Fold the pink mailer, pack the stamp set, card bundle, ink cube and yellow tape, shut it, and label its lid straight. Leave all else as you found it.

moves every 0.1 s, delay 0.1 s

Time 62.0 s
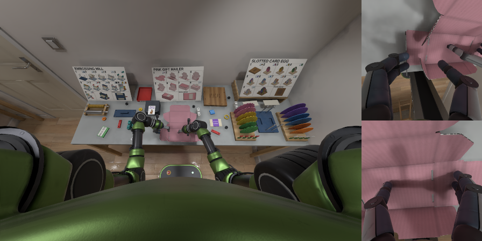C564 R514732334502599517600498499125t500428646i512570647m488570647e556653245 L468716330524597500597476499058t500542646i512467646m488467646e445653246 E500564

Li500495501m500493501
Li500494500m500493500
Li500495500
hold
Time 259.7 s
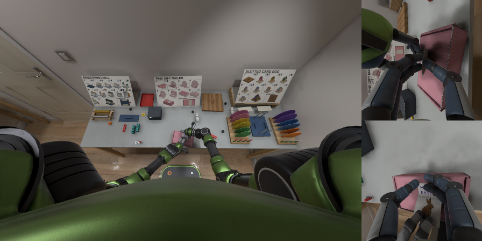C564 R509740336468590530592537487008t500486646i512513647m488510645e556653243 L508735319544550574490585448000t500511645i512494647m488495645e433651232 E500564

Rm500509504 Lt500508500i500490500m500490501
Lt500513500i500487500m500486501
L500500499t500514500
Rm500510503 Lt500511500
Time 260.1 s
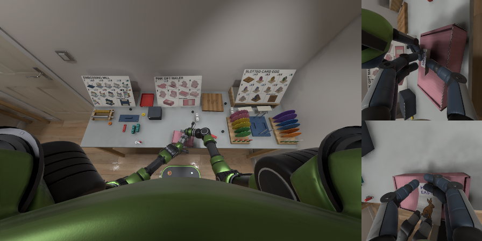C564 R509740336468590530592537487008t500486646i512513647m488511646e556653243 L508735319544550574490585448021t500521645i512483646m488484646e433651232 E500564

Lt500507500
Lt500503500
Rm500511504 Lt500501500m500499500
Lt500498500
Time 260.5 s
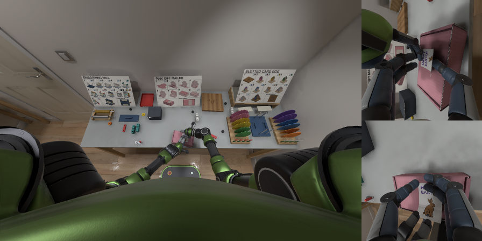C564 R509740336468590530592537487008t500486646i512513647m488511646e556653243 L508735319544550574490585448033t500530645i512479647m488480646e433651232 E500564

Lt500497500
Rm500512504 Lt500496500
Lt500496500
Lt500497501
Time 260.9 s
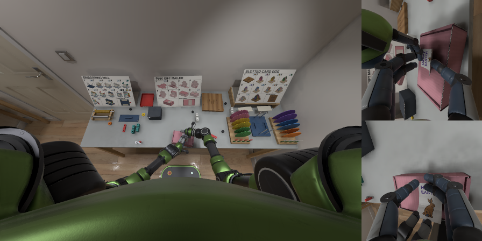C564 R509740336468590530592537487008t500486646i512513647m488511646e556653243 L508735319544550574490585448030t500527645i512479647m488479646e433651232 E500564

Rm500513504 Lt500498501
Lt500498500
hold
Lt500499500
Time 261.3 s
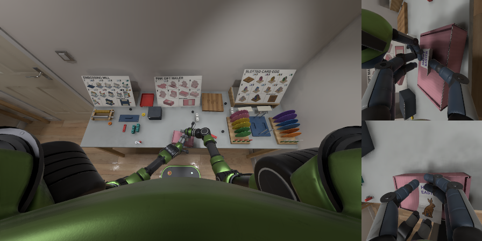C564 R509740336468590530592537487009t500486646i512513647m488511646e556653243 L508735319544550574490585448028t500524646i512479647m488479646e433651232 E500564

Rm500514504
hold
L500500497
Rm500514504 L499500495
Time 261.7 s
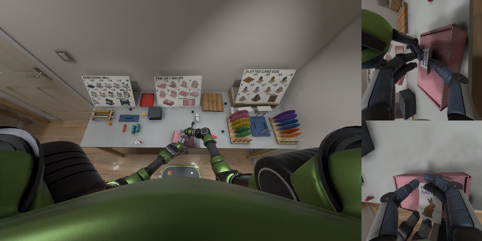C564 R509740336468590530592538487009t500486646i512513647m488512646e556653243 L508735319544550574490585448027t500523646i512479647m488479646e433651232 E500564

Rm500515504 L499499494
L499499493t500501500
R500500500 L500500500
hold
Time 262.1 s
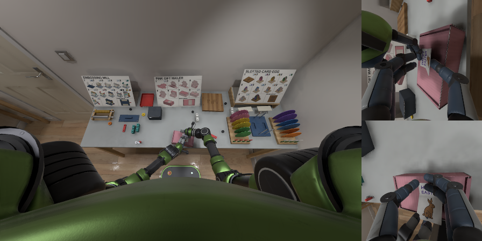C564 R509740336468590530592538486009t500486646i512513647m488512646e556653243 L508735318544550575490585449029t500525646i512479647m488479646e432651231 E500564

Lt500499499
hold
R501501499m500513504
hold
